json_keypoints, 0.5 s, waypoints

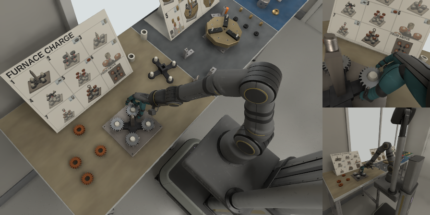R 467 175 37, 4 50 -87, 100 -8 0, 45, tips 13 0 105, 13 79 105, 5 37 61. Base. Camera 192 429 912, 21 -36 -91, -73 -68 10
{"arm": {"points": [462.2, 115.6, 141.2, 434.4, 178.0, 37.3, 499.6, 172.9, 37.3], "thumb": [12.9, -0.1, 104.7], "index": [12.5, 78.8, 105.4], "middle": [5.2, 36.9, 61.0]}, "base": [0.0, 0.0, 0.000]}

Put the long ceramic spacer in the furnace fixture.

{"arm": {"points": [478.0, 85.6, 171.4, 452.0, 149.4, 67.8, 517.0, 142.6, 67.9], "thumb": [12.9, 0.1, 104.7], "index": [12.6, 79.1, 105.3], "middle": [5.2, 36.1, 62.2]}, "base": [0.0, -0.3, 0.000]}
